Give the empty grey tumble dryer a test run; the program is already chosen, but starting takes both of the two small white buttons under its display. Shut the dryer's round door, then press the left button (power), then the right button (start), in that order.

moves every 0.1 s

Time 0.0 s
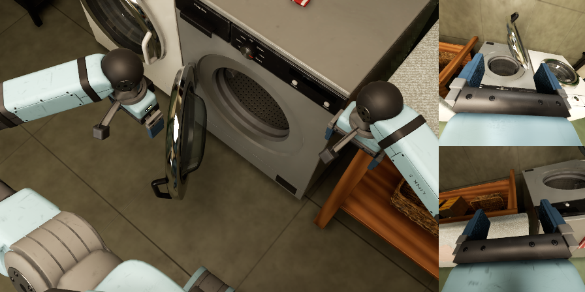C566 R568723348500600500424500565094e618694263 L455725368500600500424500565094e360694340

L500500500500500500488
L500501500
L499502501500501499477
L497504503501501498500
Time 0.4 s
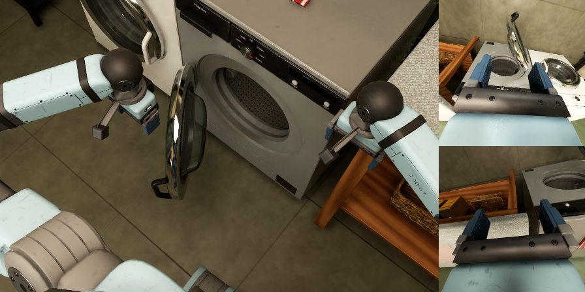C566 R568723348500600500424500565094e618694263 L455726368501600500425501566071e360695340

L496508504502501497488
L495512505502502496500
L494515506502503495488
L493518508503504494500
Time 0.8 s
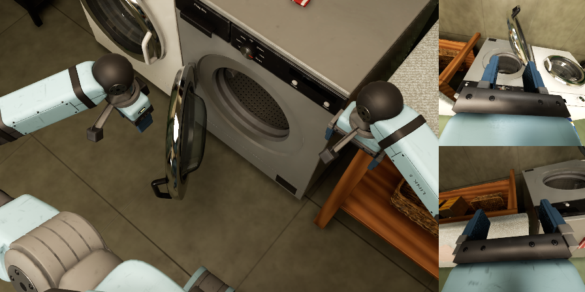C566 R568723348500600500424500565094e618694263 L453731371508600503427504568047e358703333

L491521509504505493488
L490524509504505492500
L490527509504505491488
L490529509505506490500
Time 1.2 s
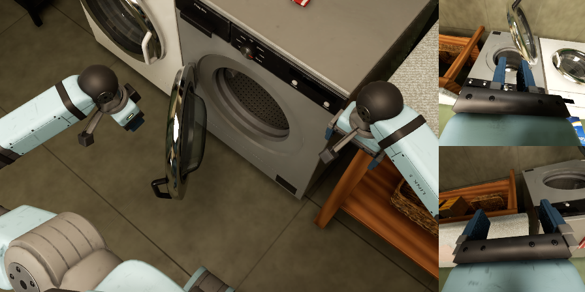C566 R568723348500600500424500565094e618694263 L448743375522597508434509574023e356715319

L490530508505507489489
L490532509505507489500
L490534510506507488488
L491535511506507487500
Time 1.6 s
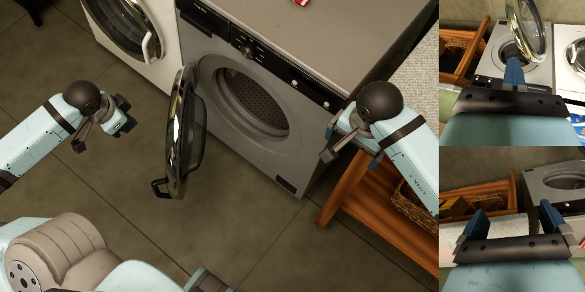C566 R568723348500600500424500565094e618694263 L444757379540591512445513582000e356724304

L493535511506507487500
L495535511507508487500
L496535510507508486500
L497535509506508486500
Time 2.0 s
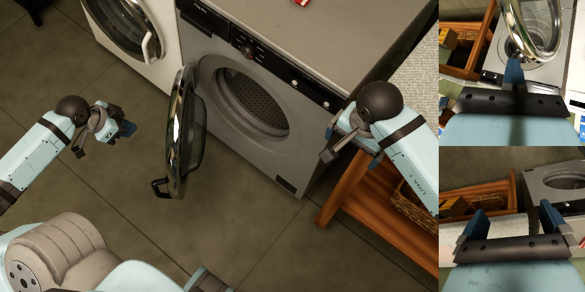C566 R568723348500600500424500565094e618694263 L442773384560579514458515590000e360732294

L498536507506508486500
L500537506507508487500
L502537505507508487500
L504535504506508487500
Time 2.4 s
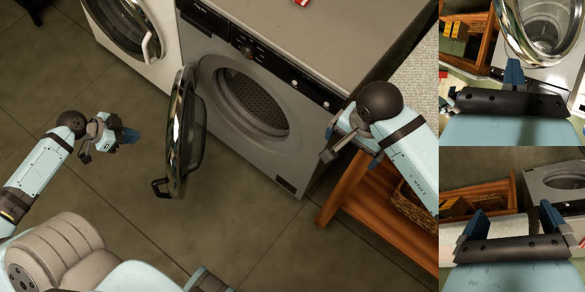C566 R568723348500600500424500565094e618694263 L442790387576563512473514595000e368742290

L505534504506508487500
L505532503506507488500
L504530503506507489500
L504528502505507490500
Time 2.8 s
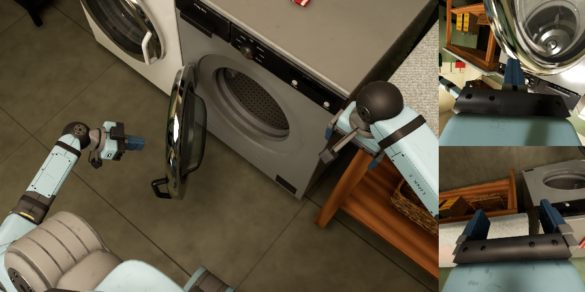C566 R568723348500600500424500565094e618694263 L444804388588547508487509599000e380752291

L505527502504506490500
L506524502504505491500
L507521500504505492500
L507518499504504493500
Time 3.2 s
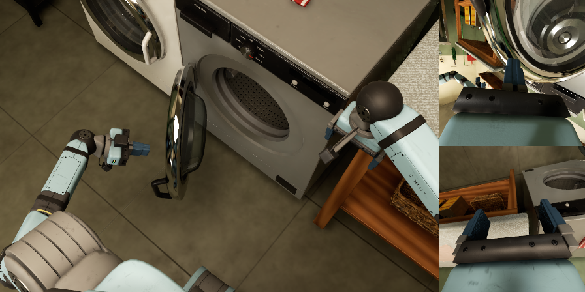C566 R568723348500600500424500565094e618694263 L447814388594534503496504600000e390758295

L506517499503503494500
L504514500502503495500
L503511501502503496500
L502508501502502498500
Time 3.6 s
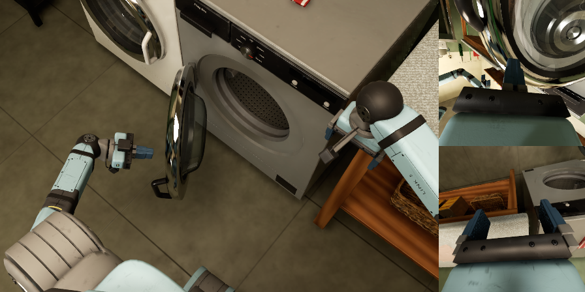C566 R568723348500600500424500565094e618694263 L449820389596527500500500600000e397761300

L501505500501501499500
L501502500
hold
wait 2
L501499501
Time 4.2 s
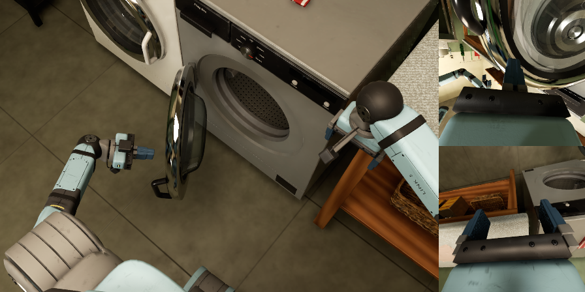C566 R568723348500600500424500565094e618694263 L449820389597526499501500600000e398761301

L504499501
L508499500
L511500499
L512500499
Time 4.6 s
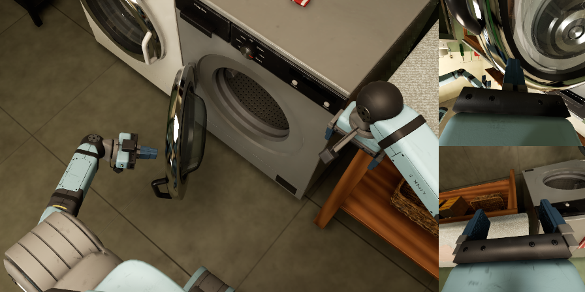C566 R568723348500600500424500565094e618694263 L452820389597526499501500600000e399762300

L513500499
L514500499
L515499499
L516499498500498500500
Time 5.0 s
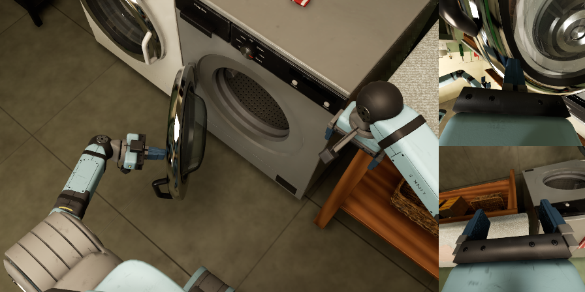C566 R568723348500600500424500565094e618694263 L458820388597526499501500600000e402763300

L517500497500496500500
L517501497500496500500
L517500498500496500500
L519500498500495500500e506504492
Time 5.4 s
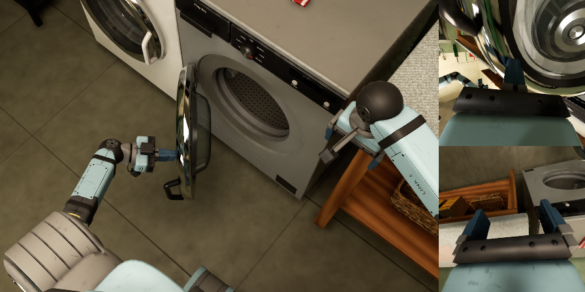C566 R568723348500600500424500565094e618694263 L466820387596526505495500600000e405765296

L522500498500495500500
L524500499500495500500
L525500500500495500500
L525500500500495500500
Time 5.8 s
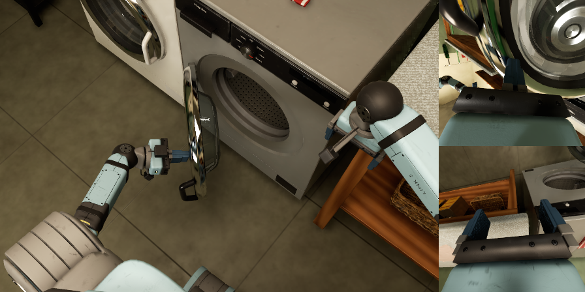C566 R568723348500600500424500565094e618694263 L476820387596526513487500599000e409767292

L525499500500494499500
L525500502500494500500
L525500503500495500500
L525500504500495500500
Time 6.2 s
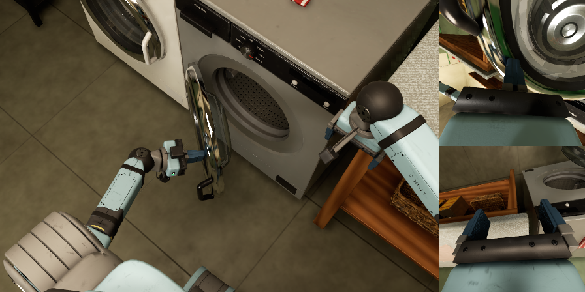C566 R568723348500600500424500565094e618694263 L487820387594526521479500598000e416770290

L525501504500494500500
L525500505500494500500
L524500505500495500500
L524500506500495500500
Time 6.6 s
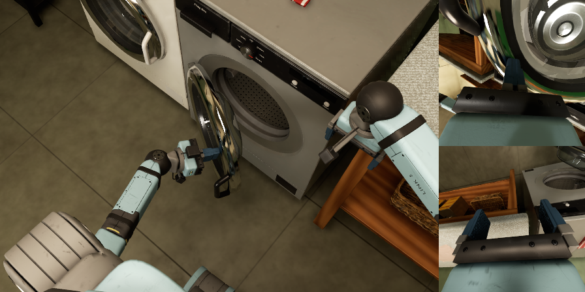C566 R568723348500600500424500565094e618694263 L498820389592526528471500596000e424771289

L524500507500494500500
L524499507500494500500
L524498508500495500500
L524499509500495500500
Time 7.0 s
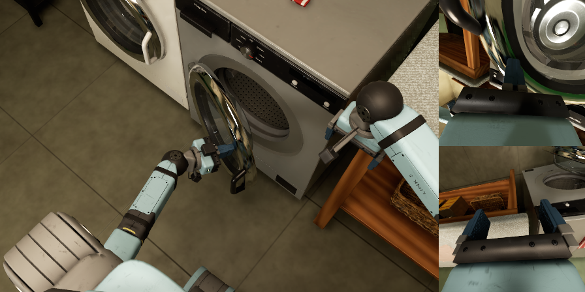C566 R568723348500600500424500565094e618694263 L509820393590526536463500593000e432773289

L523501510500494500500
L523502510500494500500
L523501511500495500500
L521500512500495501500
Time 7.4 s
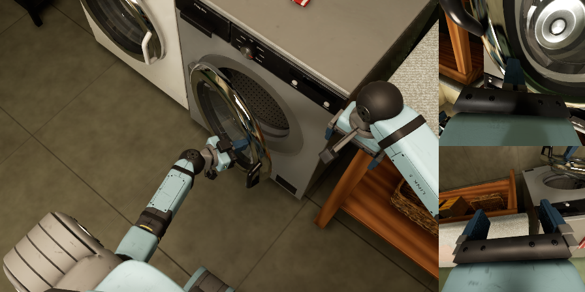C566 R568723348500600500424500565094e618694263 L520820397586525543455500589000e442773292

L519498512500495501500e514499509
L518499511500495500500
L517500511500495500500
L516500511500496500500
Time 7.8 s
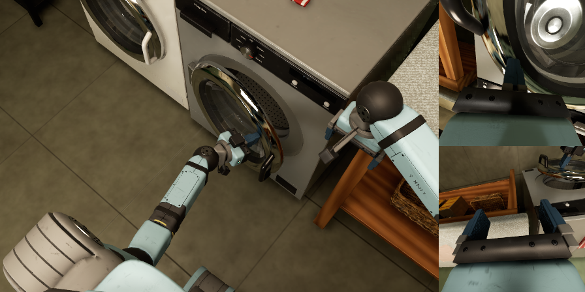C566 R568723348500600500424500565094e618694263 L528820403583526550448500586000e449772295

L515500510500496500500
L513501509500497500500e510498508
L511501508500497500500
L508500507500497500500
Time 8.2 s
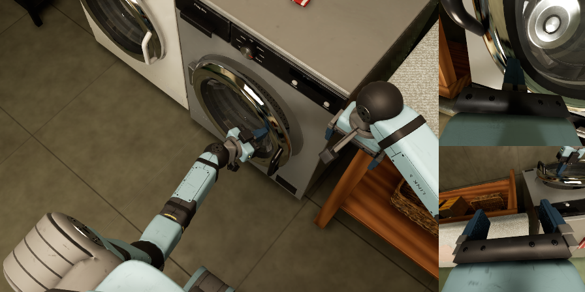C566 R568723348500600500424500565094e618694263 L534820407580526554444500583000e455771299

L507499505500498500500
L505499504500498500500
L504500504e501498505
L504501503499499500500
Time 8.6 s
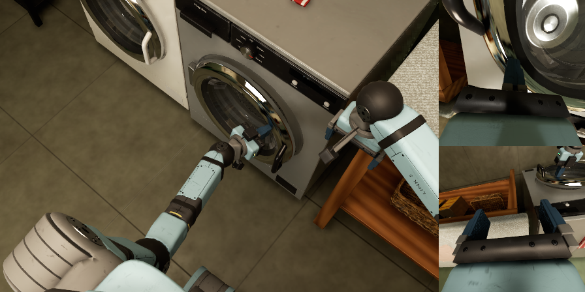C566 R568723348500600500424500565094e618694263 L536820409578525557442500581000e457770301

L504501503e498499505
L502501501500499501500
hold
hold
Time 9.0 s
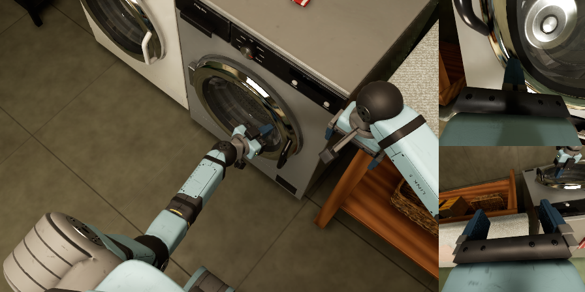C566 R568723348500600500424500565094e618694263 L537820409578526557441500580000e457770302

hold
L500500501
L501500502
L502500503500499499500
L503500504
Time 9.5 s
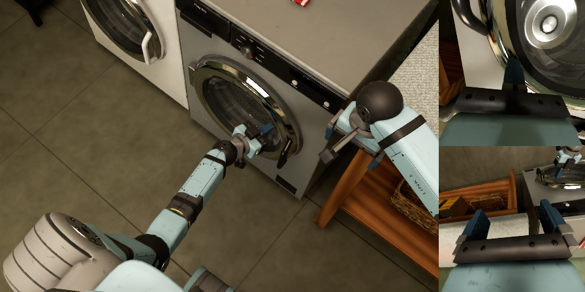C566 R568723348500600500424500565094e618694263 L538820410577526558440501580000e458770302

L504500504e503497505
L504500504500499500500
L504500503e502498504
L505499504500499500500
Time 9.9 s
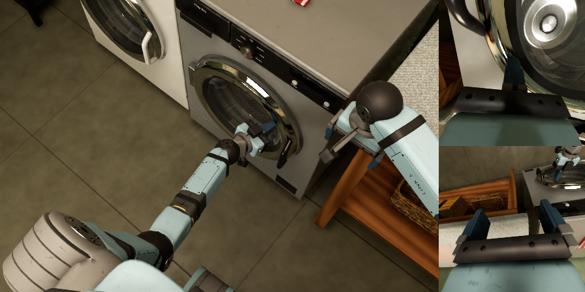C566 R568723348500600500424500565094e618694263 L539820412577526559439501579000e459769304

L504499504500498500500
L500500500500500500500
L500500500500500500500
L500500500
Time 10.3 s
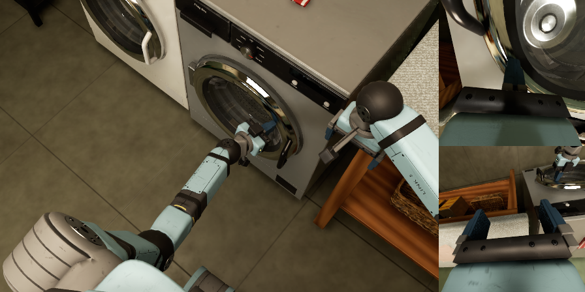C566 R568723348500600500424500565094e618694263 L540820412576526560438500579000e460769304

hold
hold
hold
hold
L500499500e494500503
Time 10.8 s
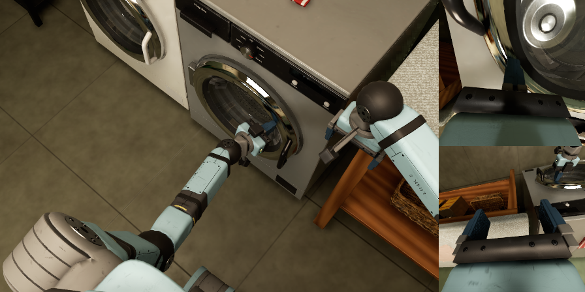C566 R568723348500600500424500565094e618694263 L540820412576526560438501578000e460769304

Le487500507
Le484500510
Le485499510
Le488499508
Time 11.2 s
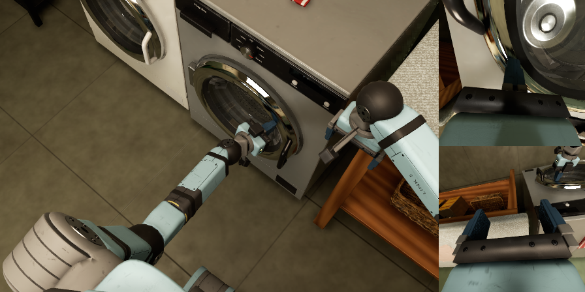C566 R568723348500600500424500565094e618694263 L540820412576526560438501578000e454769308

L499500499
L498499497
L496497495501499500500
L495494494501499499500
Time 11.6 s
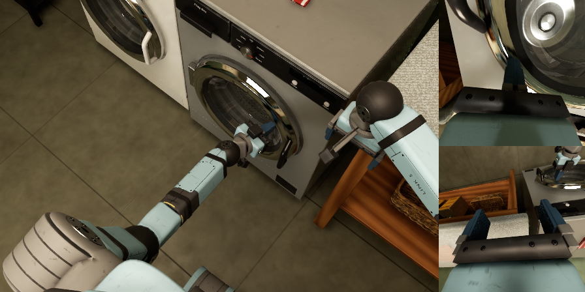C566 R568723348500600500424500565094e618694263 L538819411575525561437500578000e451769307

L495490493501499499500
L496486494501499499500e481502496
L497479496501498499500
L499472497501498499500
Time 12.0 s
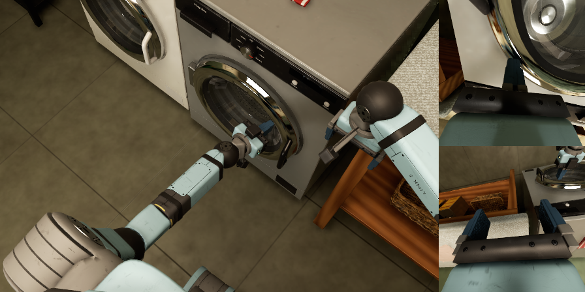C566 R568723348500600500424500565094e618694263 L537811408574523563435500576000e443770306

L500465497502498498500
L502461497502499498500e456483537
L503459498502499498500e456474551
L504459500502498498500
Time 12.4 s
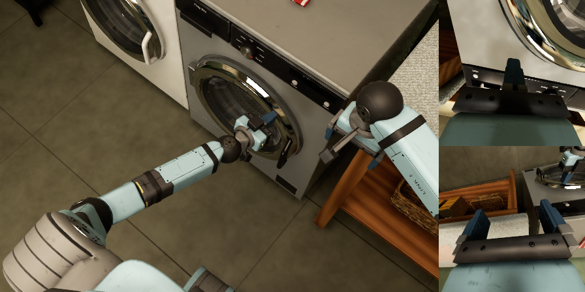C566 R568723348500600500424500565094e618694263 L538794407573519566433499574000e424763322

L507462503
L509466506501499499500
L509470509501498498500
L509476509501499498500
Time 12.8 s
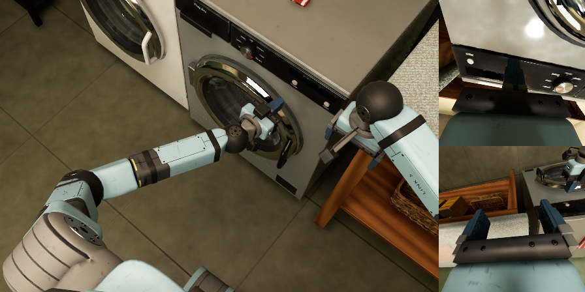C566 R568723348500600500424500565094e618694263 L541780410572516568431500572000e419754336

L509482508502499499500e507497507
L507487507
L506493506501499499500
L505496505
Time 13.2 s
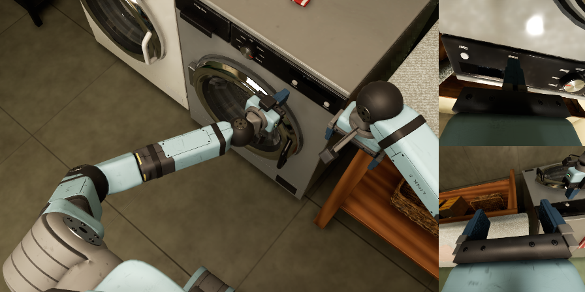C566 R568723348500600500424500565094e618694263 L545775413571514569430500571000e422753339

L503498503
L500499503
hold
hold
hold
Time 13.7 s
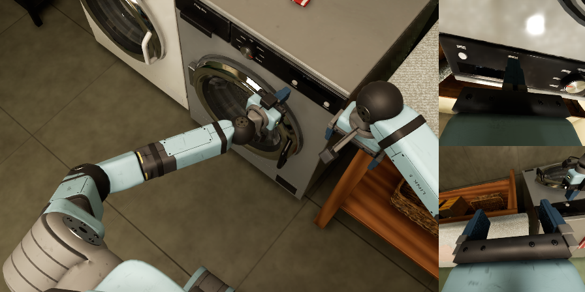C566 R568723348500600500424500565094e618694263 L545774414571514569430500571000e423753339

L501500501
L502501502
L504501503
L504500504
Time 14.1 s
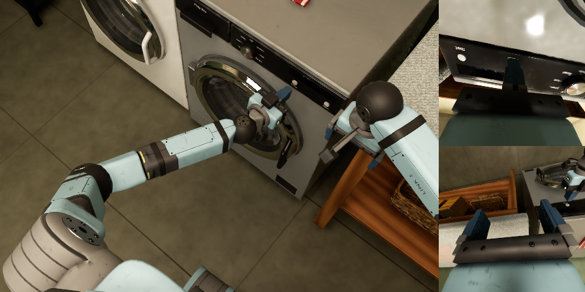C566 R568723348500600500424500565094e618694263 L546775415571514569430500571000e424753339

L503499503
L503500503
L504501503
L504501503
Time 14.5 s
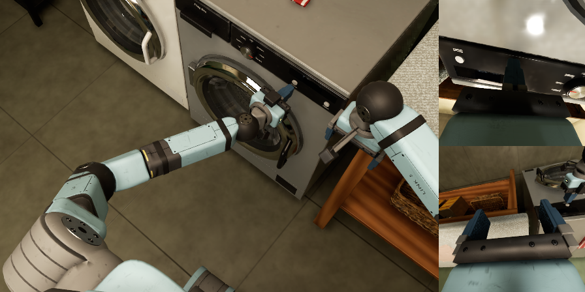C566 R568723348500600500424500565094e618694263 L548775416571514569430500571000e426753340

L503500503
L503500503
L503500503
L503500503
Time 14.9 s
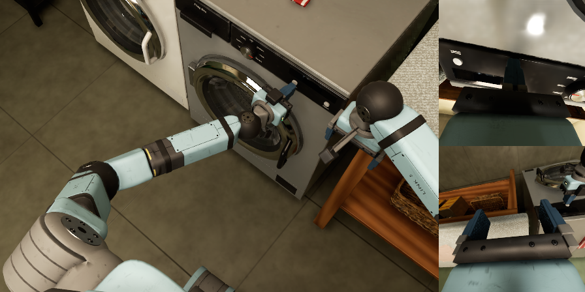C566 R568723348500600500424500565094e618694263 L549775418571514569430500571000e428753341

L502500503
L501500502
L501500501
L502500502
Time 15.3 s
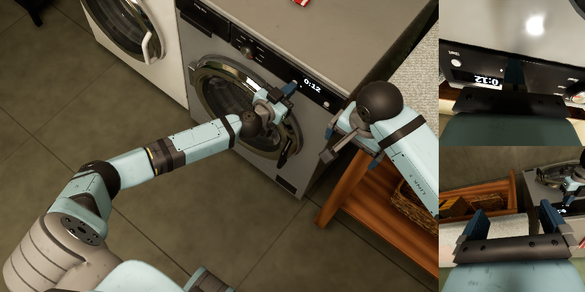C566 R568723348500600500424500565094e618694263 L549775418571514569430500571000e429753341

L502500502
L502500502
L503500503
hold
L500500500
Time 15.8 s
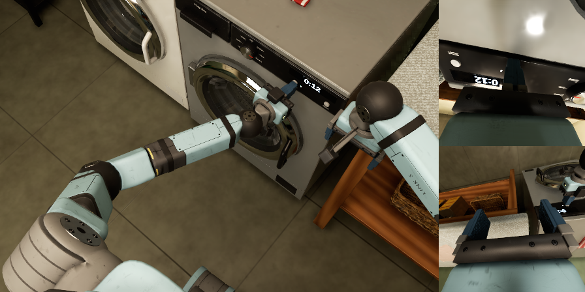C566 R568723348500600500424500565094e618694263 L550775419571514569430500571000e429753341

hold
hold
hold
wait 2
L498500498
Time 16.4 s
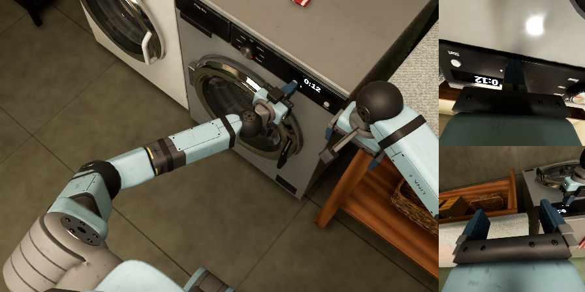C566 R568723348500600500424500565094e618694263 L550775418571514569430500571000e429753341

L496500494
L494501492
L493502492
L494501493
